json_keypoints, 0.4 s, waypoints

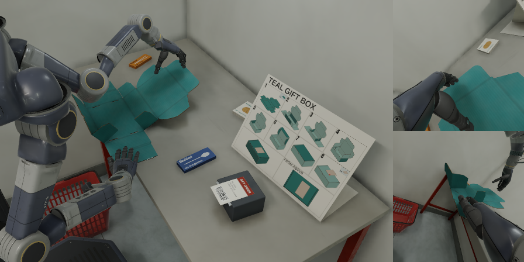R 292 -60 780, 20 30 -93, 51 78 36, 30, tips 56 104 74, 27 143 97, 4 154 102, -17 144 97, -40 123 85. L 665 163 977, -2 8 -100, -98 18 3, 96, tips 15 13 123, 21 -105 124, 4 -107 125, -12 -108 121, -28 -105 102. Base. Camera -60 -914 1774, 47 59 -66, 78 -62 0
{"right": {"points": [268.0, -96.0, 891.7, 279.5, -79.0, 770.9, 304.8, -40.2, 789.0], "thumb": [55.6, 103.6, 74.5], "index": [26.8, 142.9, 96.9], "middle": [4.3, 153.6, 101.6], "ring": [-17.5, 144.5, 97.5], "little": [-40.1, 123.2, 85.1]}, "left": {"points": [667.7, 153.4, 1096.3, 608.2, 173.2, 978.7, 722.2, 152.3, 974.6], "thumb": [15.2, 12.8, 122.8], "index": [21.3, -105.2, 124.2], "middle": [3.8, -106.5, 125.4], "ring": [-12.3, -107.5, 121.2], "little": [-27.9, -104.5, 102.1]}, "base": [0.0, 0.0, 0.000]}

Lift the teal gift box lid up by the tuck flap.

{"right": {"points": [320.5, -59.1, 898.2, 326.8, -47.0, 776.4, 348.4, -5.5, 791.6], "thumb": [56.4, 104.0, 74.5], "index": [26.7, 143.0, 96.8], "middle": [4.2, 153.0, 102.0], "ring": [-17.8, 144.9, 97.1], "little": [-40.1, 123.2, 84.7]}, "left": {"points": [711.1, 144.8, 1097.1, 651.1, 161.2, 979.2, 765.1, 140.1, 975.3], "thumb": [15.3, 12.6, 122.9], "index": [21.3, -105.4, 124.2], "middle": [3.8, -106.6, 125.5], "ring": [-12.3, -107.3, 121.2], "little": [-27.9, -104.9, 101.7]}, "base": [0.1, 0.0, 0.000]}
